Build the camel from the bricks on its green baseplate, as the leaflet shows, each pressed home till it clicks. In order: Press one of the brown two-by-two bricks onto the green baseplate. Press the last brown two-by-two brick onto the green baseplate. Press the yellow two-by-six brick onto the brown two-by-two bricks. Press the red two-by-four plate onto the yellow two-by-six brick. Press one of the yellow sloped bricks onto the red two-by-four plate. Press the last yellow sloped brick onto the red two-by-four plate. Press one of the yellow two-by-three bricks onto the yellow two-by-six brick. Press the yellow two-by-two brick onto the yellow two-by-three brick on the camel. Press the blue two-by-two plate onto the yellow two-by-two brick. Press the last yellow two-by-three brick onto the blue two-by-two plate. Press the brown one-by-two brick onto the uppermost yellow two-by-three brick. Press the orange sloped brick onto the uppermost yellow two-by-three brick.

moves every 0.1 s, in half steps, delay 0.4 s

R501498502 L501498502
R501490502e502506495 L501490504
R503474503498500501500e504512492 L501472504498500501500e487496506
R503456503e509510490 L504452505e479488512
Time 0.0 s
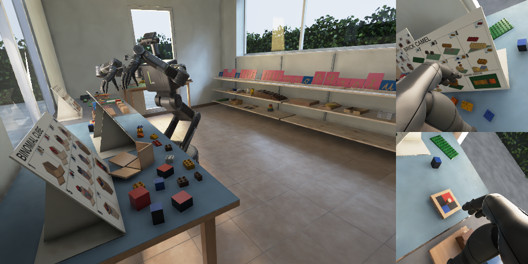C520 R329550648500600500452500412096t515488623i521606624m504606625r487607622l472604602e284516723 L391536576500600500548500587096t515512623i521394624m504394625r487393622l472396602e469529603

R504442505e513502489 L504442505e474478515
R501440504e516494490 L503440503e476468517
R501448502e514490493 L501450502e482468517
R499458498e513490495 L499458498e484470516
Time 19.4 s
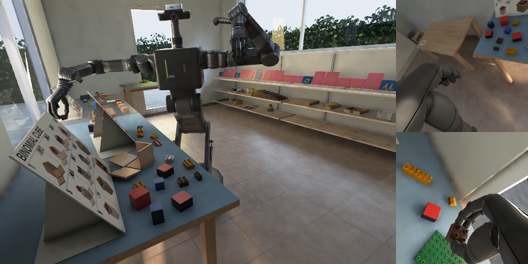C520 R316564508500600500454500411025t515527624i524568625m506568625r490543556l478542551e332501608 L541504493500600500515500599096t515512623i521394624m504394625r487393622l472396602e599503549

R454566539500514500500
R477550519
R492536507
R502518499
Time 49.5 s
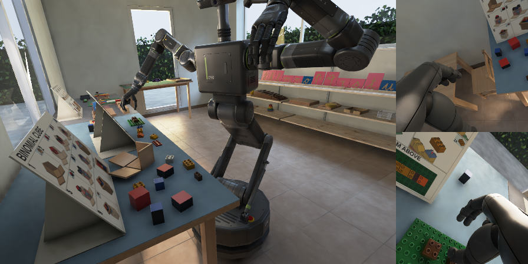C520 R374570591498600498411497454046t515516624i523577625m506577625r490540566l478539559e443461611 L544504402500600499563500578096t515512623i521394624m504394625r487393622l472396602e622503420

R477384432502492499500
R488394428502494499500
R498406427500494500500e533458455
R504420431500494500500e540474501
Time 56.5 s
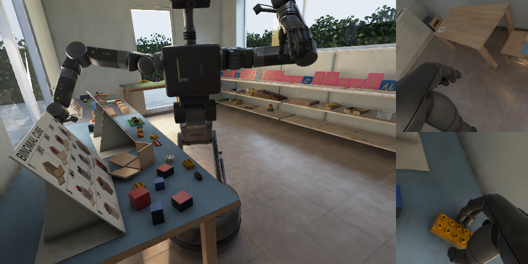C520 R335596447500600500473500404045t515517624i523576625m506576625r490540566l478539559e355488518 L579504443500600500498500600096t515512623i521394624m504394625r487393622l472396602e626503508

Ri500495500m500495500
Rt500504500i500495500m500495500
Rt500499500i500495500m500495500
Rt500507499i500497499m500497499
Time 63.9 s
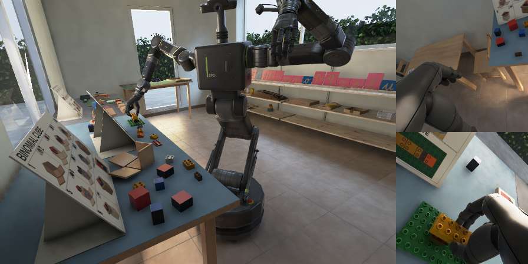C520 R381588596499600500411500455025t515525624i522566625m506566625r490542556l478542551e434475638 L568504437500600500547500588096t515512623i521394624m504394625r487393622l472396602e641503471

R500498500t505536485m499482492
R499498503500502500500
R498498505499502498500
R496498508497502499500
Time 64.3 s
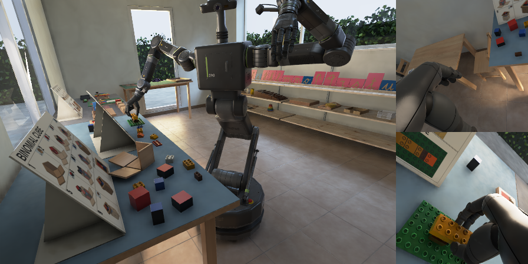C520 R381588596499600500411500455025t514526624i524565625m506566625r490543556l478542551e434475638 L568504437500600500547500588096t515512623i521394624m504394625r487393622l472396602e641503471

R496498508497502499500
R496498508
R498500507497502499500
R499504504
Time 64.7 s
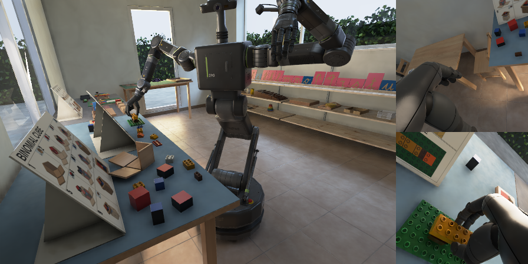C520 R381588597500600500410500456025t514525624i524565625m506566625r490543556l478542551e434475638 L568504437500600500547500588096t515512623i521394624m504394625r487393622l472396602e641503471

R500508500
R499510498
R499510498
R499512498
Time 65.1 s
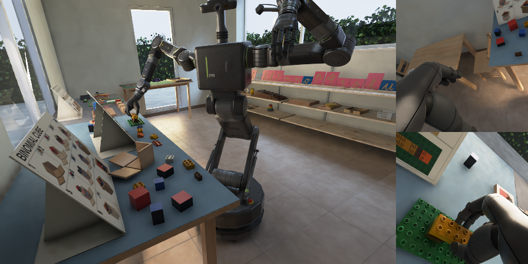C520 R380588599500600498410500457025t514525624i524565625m506566625r490543556l478542551e436476640 L568504437500600500547500588096t515512623i521394624m504394625r487393622l472396602e641503471

R499516498
R499520498
R499524498
R500528500
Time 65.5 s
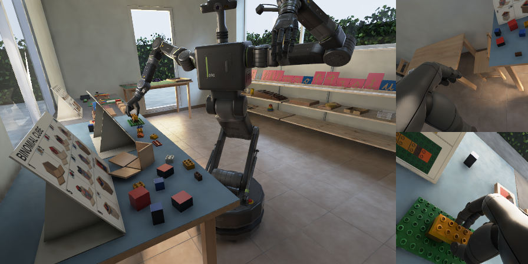C520 R380589599500600498410499457025t514525624i524565625m506566625r490543556l478542551e435477640 L569504437500600500547500588096t515512623i521394624m504394625r487393622l472396602e641502471

R502532499
R502536499
R496500499500500500500
L494498500
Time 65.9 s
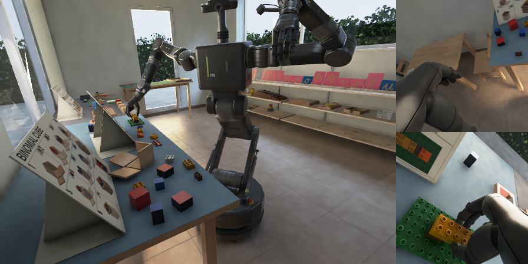C520 R380589599499600498410499457025t514525624i524564624m506565624r490543556l478542551e435478640 L569504437500600500547500588096t515512623i521394624m504394625r487393622l472396602e641503471

R496496499500500500500
hold
hold
R501494497
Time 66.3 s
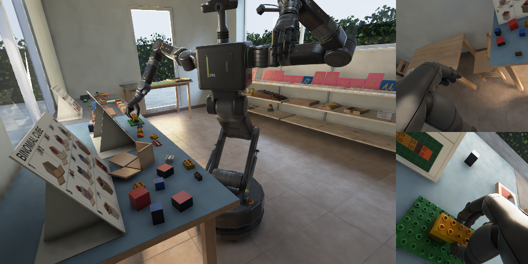C520 R380590599499600498410499457025t514524624i524564625m506565624r490543556l478542551e435478641 L569504437500600500547500588096t515512623i521394624m504394625r487393622l472396602e641503470

R501494497500504500500
R501494497
R503496497
R503500497
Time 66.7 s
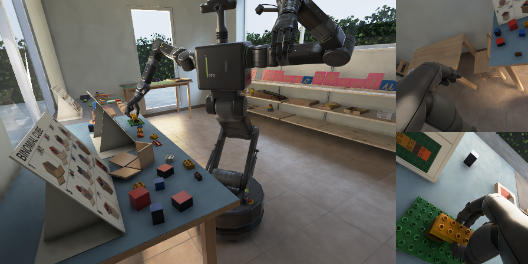C520 R380590599500600498410499457025t514524624i524564625m506565624r490543556l478542551e435479641 L568504437500600500547500588096t515512623i521394624m504394625r487393622l472396602e641503471

R503504497
R501508497
R500510500
R500510500
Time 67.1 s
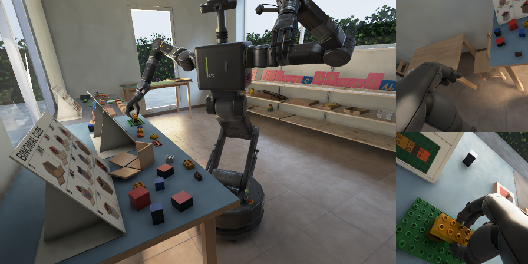C520 R380589598500600498409499459025t514524624i524564625m506565624r490543556l478542551e435478640 L568504437500600500547500588096t515512623i521394624m504394625r487393622l472396602e641503471

R500512500
R499516498
R500520500
R500524500
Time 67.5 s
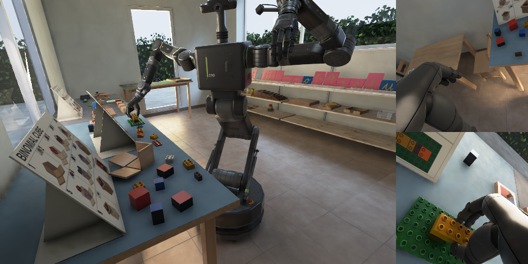C520 R380591598499600498409498459025t514524624i524564625m506565624r490543556l478542551e435479641 L568504437500600500547500588096t515512623i521394624m504394625r487393622l472396602e641503471

R500526500
R500526500
R500530500
R500532500
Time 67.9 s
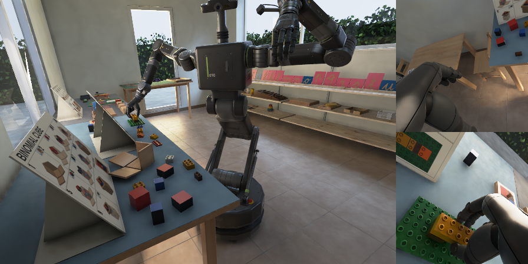C520 R380592598499600498409498459025t514524624i524564624m506565624r490543556l478542551e435481641 L569504437500600500547500588096t515512623i521394624m504394625r487393622l472396602e641503471

R496502499500500500500
R496494499500500500500
Rt504532486i497484495m500488495
hold
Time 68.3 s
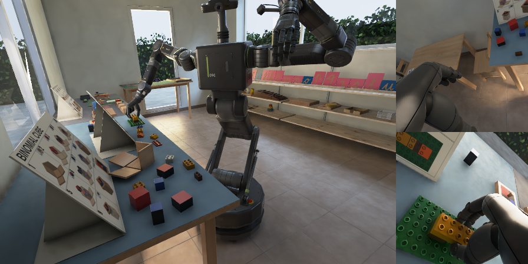C520 R380592598498600498409498459025t514524624i524564624m506564623r490543556l478542551e434482641 L569505437500600500547500588096t515512623i521394624m504394625r487393622l472396602e641503470

hold
hold
hold
hold
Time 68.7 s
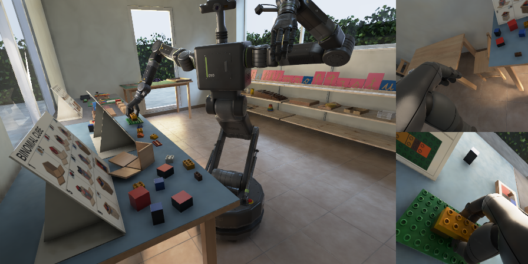C520 R379593599499600498409498459013t515532623i524561624m506558622r490543556l478542551e435481641 L568504438500600499547500588096t515512623i521394624m504394625r487393622l472396602e641503471

R499502498
R501506497
R501510497
R502510499
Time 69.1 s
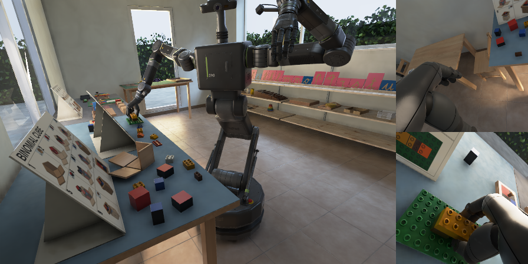C520 R380593598499600498409498459013t515532623i524561624m506557623r490543556l478542551e435481641 L568504437500600500547500588096t515512623i521394624m504394625r487393622l472396602e641503471

R500510500
R500508500
R502506499
R501502497
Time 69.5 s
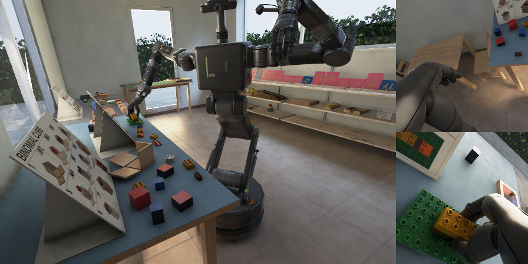C520 R380595598499600498409498459013t515532623i524561624m506557623r490543556l478542551e434483641 L568504437500600500547500588096t515512623i521394624m504394625r487393622l472396602e641503471

hold
hold
Rt503521492i498489497m499493497
Rt501505499i499497500m500498500
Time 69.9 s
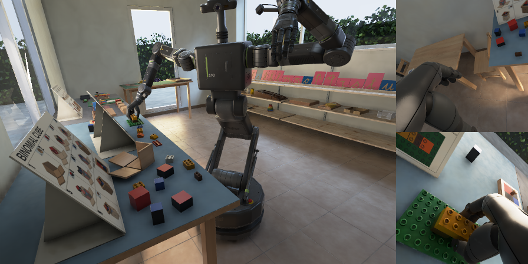C520 R380596599498600498409498459012t515532623i524561624m506557623r490544556l478542551e434484642 L568504437500600500547500588096t515512623i521394624m504394625r487393622l472396602e641503471

Rt500499500i500501500m500501500
Rt500499500i500501500
Rt500498500i500501499m500502500
Rt500497500i500502500m500503500
Rt500492501i500507500m500510501r500499502l500499501
Rt501484502i500514501m500519502r500496504l501498505
Rt501480502i500515501m500522502r500498508l500499504
Rt501477502i500517501m500514501l500499503
Rt501479501i500513501m500507501r500500503l501499504
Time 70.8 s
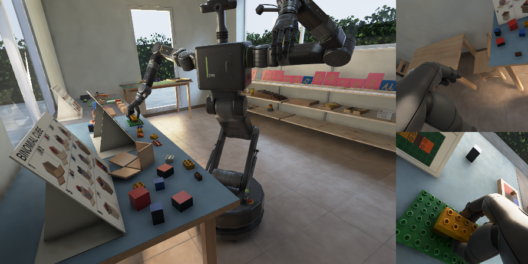C520 R380596599498600498409498459018t515530622i524565624m506560623r490543556l478541551e434484642 L568504437500600500547500588096t515512623i521394624m504394625r487393622l472396602e641503471

Rt501483500i500502500m500500501r500500502l501499504
Ri500496500m500497500r500500502
Rm500496500r500500502
Rt501490501l500500501
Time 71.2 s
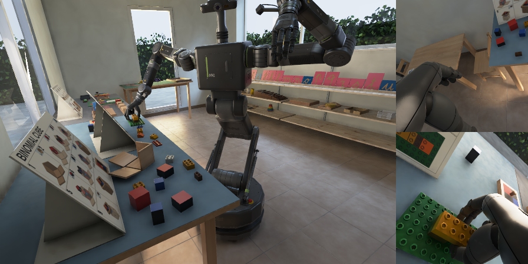C520 R380595598498600498409497459049t515517624i524581625m506582625r490541564l478540555e434484642 L569504437500600500547500588096t515512623i521394624m504394625r487393622l472396602e641503471

Rt501491501
R502502499t501492501
R504496499t501493501
R502482499
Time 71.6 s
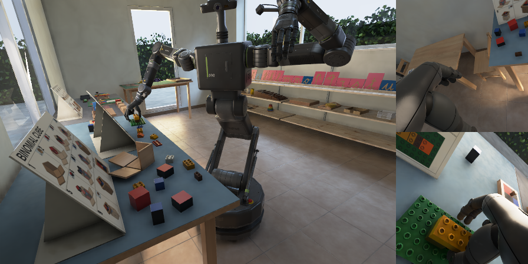C520 R380595598498600498409498459053t515511623i524579625m506579625r490541566l479539559e434484642 L569504437500600500547500588096t515512623i521394624m504394625r487393622l472396602e641503471

R500460500t500495501
R499446503t500500501
R498446501t500508500
R497456497t499509499
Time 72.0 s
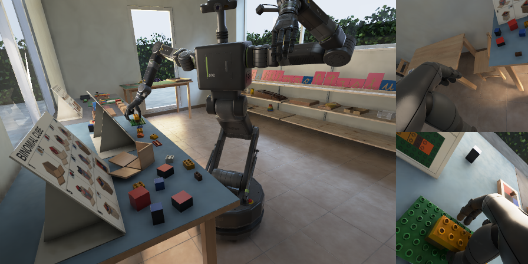C520 R380595598499600498409498459053t515511624i524579625m506579625r490540566l478539560e434483642 L568504437500600500547500588096t515512623i521394624m504394625r487393622l472396602e641503471

R497474497
R499490496
Rt500501500
hold
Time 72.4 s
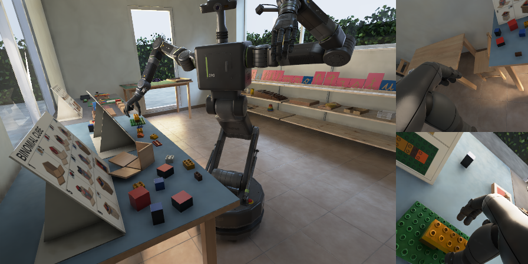C520 R380586599498600498409498459053t516511625i524579625m506579625r490540566l478539560e437474640 L568504437500600499547500588096t515512623i521394624m504394625r487393622l472396602e641503471

Ri500499500m500499500
Rt500506500i500494500m500493500
R502498499t500511500i500488500m500488500
R504498499t500512500i500488500m500488500
R509498501502500499500t500511500i500488500m500488500
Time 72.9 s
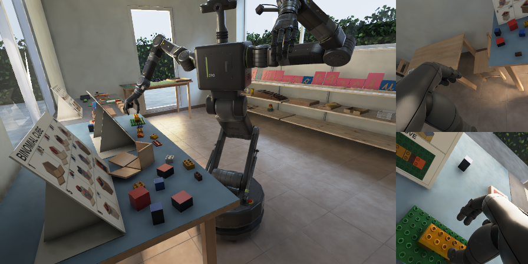C520 R379583599499600498409498459048t515515625i524579625m506579625r490540566l478539560e437473640 L568504437500600500547500588096t515512623i521394624m504394625r487393622l472396602e641503471

R511498501t500511500i500495500m500495500
R511498502502500499500t500504500i500495500m500495500
R511498501502500499500t500504500i500496500m500496500
R511500502504500499500t500505498i500496499m500496499r500500499
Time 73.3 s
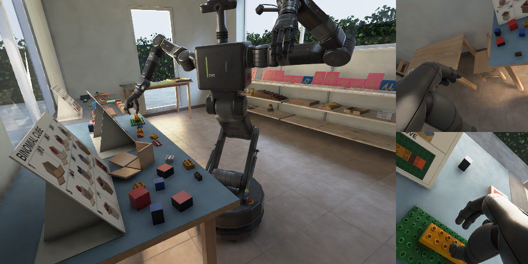C520 R380583599499600498409498459025t515526625i524566625m506566625r490540566l478539560e438473640 L568504437500600500547500588096t515512623i521394624m504394625r487393622l472396602e641503471

R513500502t500502500i500498500m500499500r500499500
R511502501
R506506500502500499500
R502510499
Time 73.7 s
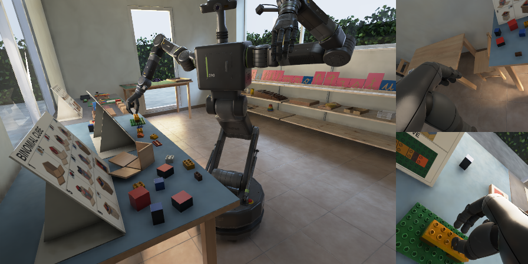C520 R382583599499600499409499459011t515534625i524560625m506559625r490540566l478539560e438472640 L568504437500600500547500588096t515512623i521394624m504394625r487393622l472396602e641503471

R502514499r500501500
R501512497
R502512499
R502516499
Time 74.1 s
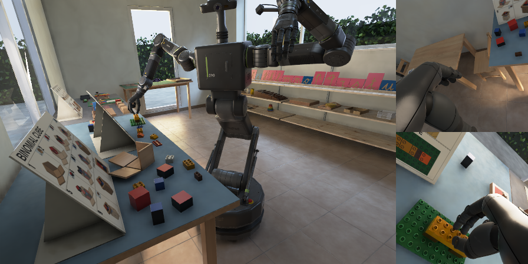C520 R384584600500600501409500459009t515535625i524559626m506559625r490540566l478539560e438472640 L568504437500600500547500588096t515512623i521394624m504394625r487393622l472396602e641503471

R502520499
R504524499
R504528499
R504532501i501503501
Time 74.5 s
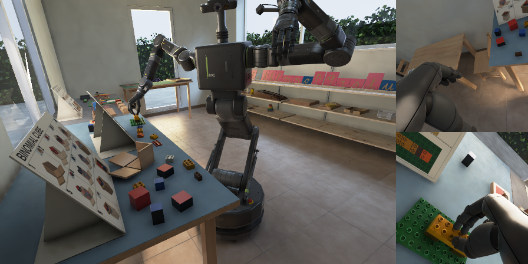C520 R384585600499600500409499459008t515535625i524558625m506558625r490540566l478539560e438473641 L569504437500600500547500588096t515512623i521394624m504394625r487393622l472396602e641503471

R504536501m501502501
R496502499500500500500m501503502
Rt500502499i501506503
Ri501506503m501504502
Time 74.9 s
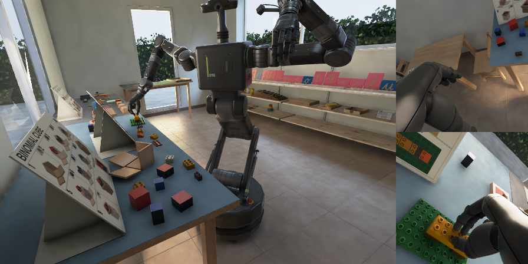C520 R383586600497600500409498459007t515535625i523556624m506557624r490540566l478539560e438475641 L569505437500600500547500588096t515512623i521394624m504394625r487393622l472396602e641503471

Ri500501500m500502501
Ri500498499
Rt500503499m500503502
Rt500502499m500504502
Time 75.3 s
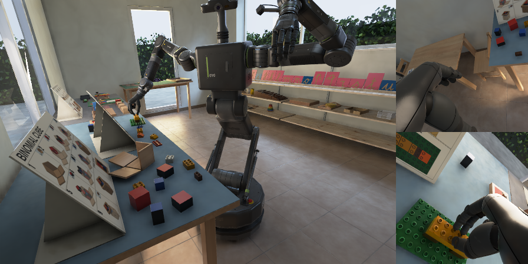C520 R383586600497600500409497459010t515533625i524560626m507557625r490540566l478539560e439475642 L568504437500600500547500588096t515512623i521394624m504394625r487393622l472396602e641503470

R499490498t500496500i499506500m500511502
R499468496t499488499i499512500m500519501
R506456481t499483500i500516500m500521500
R521462457t500486500i500512500m500511499
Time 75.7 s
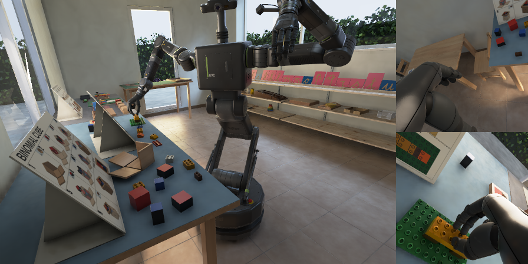C520 R383586600497600500409497459009t516534624i524559625m506558625r490540566l478539560e438475641 L569504437500600500547500588096t515512623i521394624m504394625r487393622l472396602e641503471

R542478424499498498500t500493500i500507500m500503499
R556490398501496497500m500498500
R564500383501494497500t500499500
R567506380
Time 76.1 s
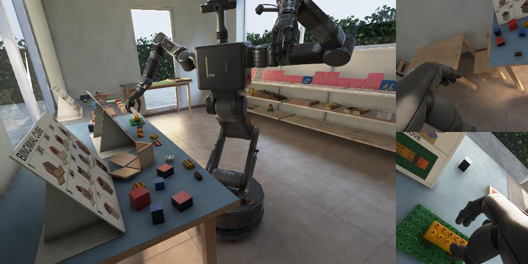C520 R384580596497600500409497459043t515519624i524575625m506579626r490540566l478539560e439468639 L568504437500600499547500588096t515512623i521394624m504394625r487393622l472396602e641503471

R566510383500496500500e438538460
R564510383500496500500
R564510383500496500500
R566510383499496498500
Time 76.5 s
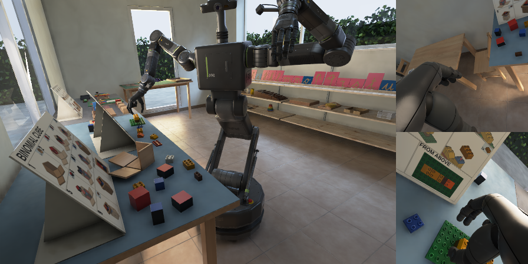C520 R396579575498600500410499457046t515516624i524577625m506577626r490540566l478539560e431468632 L568504437500600500547500588096t515512623i521394624m504394625r487393622l472396602e641503471

R566508383499496498500
R564506379499496498500
R564506377500496500500
R563508375500496500500
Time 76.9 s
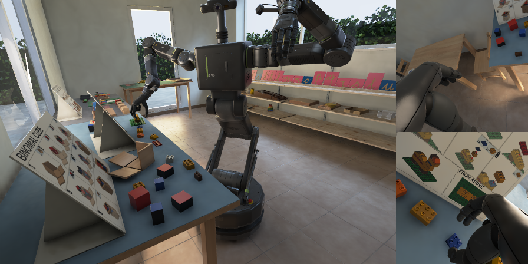C520 R408581553499600500411499455046t515516624i524577625m506577626r490540566l478539560e418482624 L568504437500600500547500588096t515512623i521394624m504394625r487393622l472396602e641503471

R566508376500496500500
R568504377500496500500e498644365
R572504376500496500500e513622352
R569506373500496500500
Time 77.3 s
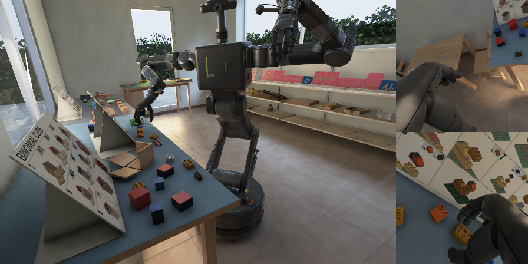C520 R420582529499600500412500452046t515516624i524577625m506577626r490540566l478539560e408513610 L568504437500600500547500588096t515512623i521394624m504394625r487393622l472396602e641503471

R562514386500496500500
R549516409500496500500
R533520442
R512520475 L499498503
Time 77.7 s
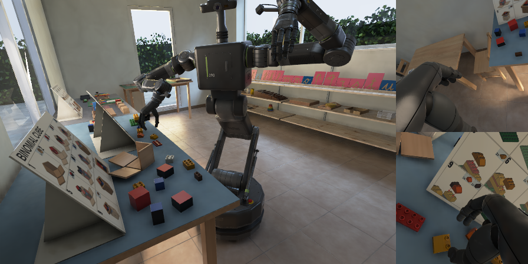C520 R433584505500600501413500450046t515516624i524577625m506577626r490540566l478539560e409538582 L568504437500600500547500588096t515512623i521394624m504394625r487393622l472396602e642502471

R502518495
hold
hold
hold
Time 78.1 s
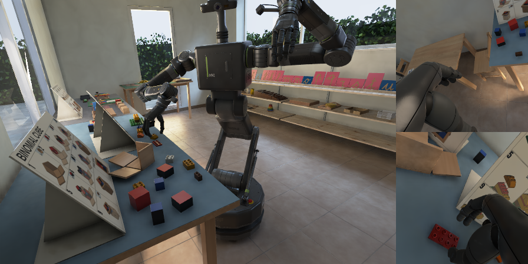C520 R440587491500600501414500449046t515516624i524577625m506577626r490540566l478539560e414546568 L569505437500600500547500588096t515512623i521394624m504394625r487393622l472396602e642502471

hold
hold
R497500503
hold
R499498503
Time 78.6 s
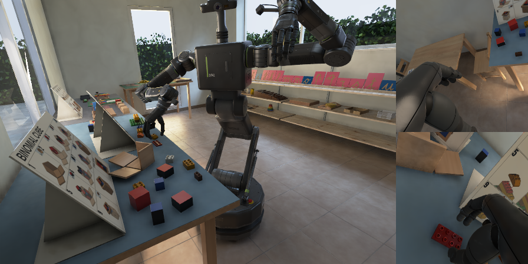C520 R440589491500600501414500449046t515516624i524577625m506577626r490540566l478539560e414547568 L569505437500600500547500588096t515512623i521394624m504394625r487393622l472396602e642502471

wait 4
Rt500497501i499505501m499494497
Rt500488502i497515502m499481486
Rt500479500i495522500m499470469
Rt500477498i494521497m500476460
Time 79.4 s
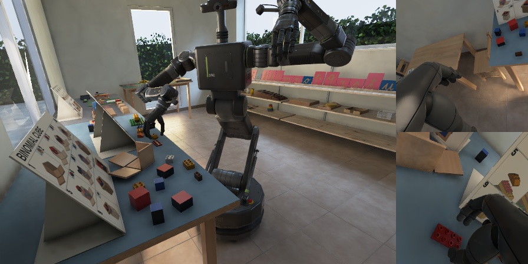C520 R440589492500600501414500449046t515516624i524577625m506577626r490540566l478539560e414547568 L569505437500600500547500588096t515512623i521394624m504394625r487393622l472396602e642502471

Rt501484497i495513496m501487469
Rm501497482
Rm501499491
Rt500499500
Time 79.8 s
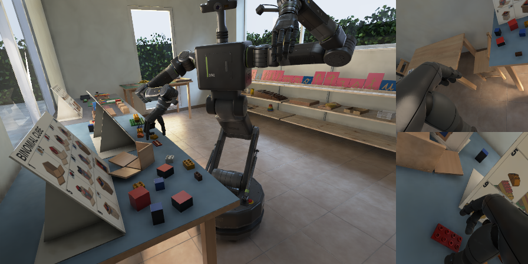C520 R440589491500600501414500449066t515492624i518602625m505545587r490540566l478539560e414547568 L569505437500600500547500588096t515512623i521394624m504394625r487393622l472396602e642502471

hold
hold
hold
R498502501t500503501i499497501
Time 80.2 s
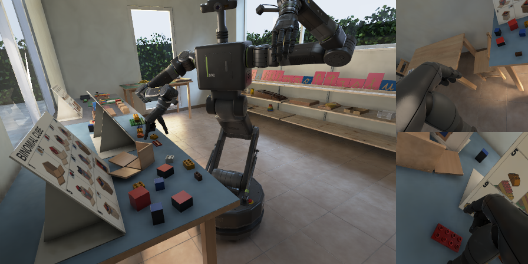C520 R440589491500600501414500449070t515488623i516602625m507544574r490540566l478539560e414547568 L569505437500600500547500588096t515512623i521394624m504394625r487393622l472396602e642502471

R498504501t500508501i499491500
R497510499t500512501i500489500
R497514499t500511500i500490496
R500522500t500510497i500490488
R499528503t500510491i501488483
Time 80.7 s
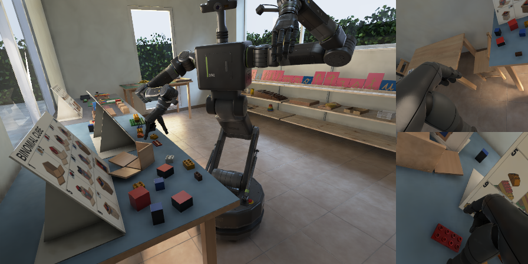C520 R440589491500600501414500449067t515489624i515600626m507544574r490540566l478539560e414547568 L569505437500600500547500588096t515512623i521394624m504394625r487393622l472396602e642502471

R499536504t501513483i501493488
R499540503i500497494e504506505
R500538500t500504492i500499498
R499532498t499500500i500499499
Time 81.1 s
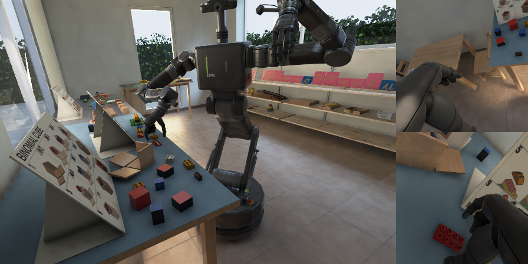C520 R440592491500600501414500449043t515505623i515583617m507544574r490540566l478539560e415548569 L569505437500600500547500588096t515512623i521394624m504394625r487393622l472396602e642502471

R500524500t499504500i501495498m500500498r500500498l501501498
R500516500t500501499i500501500m499500500r500499500l501500500
Ri500501500r500500501
Rm500500501r500500501l500500501
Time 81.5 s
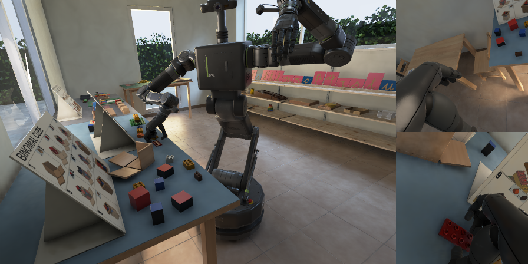C520 R440600491500600501414500449030t516516608i516577608m507544574r490540566l478539560e416550570 L568505437500600500547500588096t515512623i521394624m504394625r487393622l472396602e642502471

hold
Rt501499500i500501501
hold
Rt501506500i500495501
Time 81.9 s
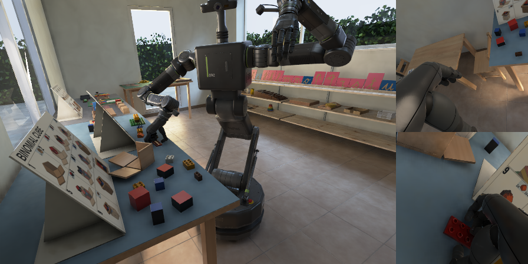C520 R440602491500600500414500449028t515517607i516577607m506544574r490540566l479539560e417550570 L569505437500600500547500588096t515512623i521394624m504394625r487393622l472396602e642502471

Rt501505500
hold
Rt501502500i501495500
Rt500502500i500495500
Ri500495500
Rt500503500i500495501
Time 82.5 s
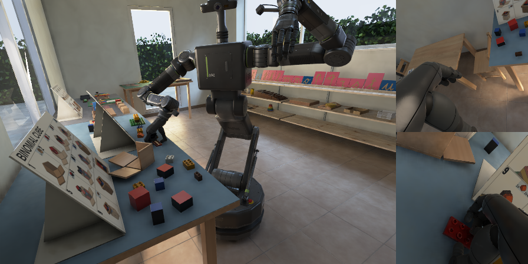C520 R440602491500600500414500449022t516521607i517573607m506544574r490540566l479539560e417550570 L569505437500600500547500588096t515512623i521394624m504394625r487393622l472396602e642502471

Rt500503500i500495501
Rt500500499i500499500
Rt500503498i500498498m500500498r500500498l500500498
Rt501505498i501496497m500500497r500500497
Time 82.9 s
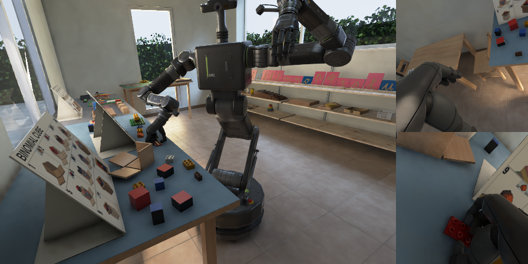C520 R440602491500600500414500449017t517523607i517567608m506544574r490540566l479539560e417550570 L569505437500600500547500588096t515512623i521394624m504394625r487393622l472396602e642502471

Ri501495498m500500497r500500497l501500497
Rm500500497r500500497
R498498501m500500497r500500497l501501498
R498486501m500500497r500500497l500500498
R495472504m500500497r500500497l500500498
